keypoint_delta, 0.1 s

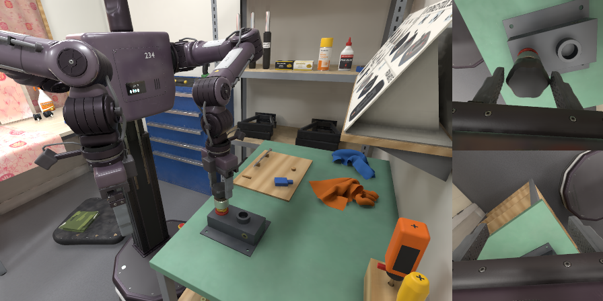R -229 315 378, 0 100 0, -50 0 87, 110. L -31 402 568, 0 100 0, 64 0 -77, 63. Camera 534, -2 44 90, 100 4 0

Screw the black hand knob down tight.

R500500500 L501500499521499530477499472
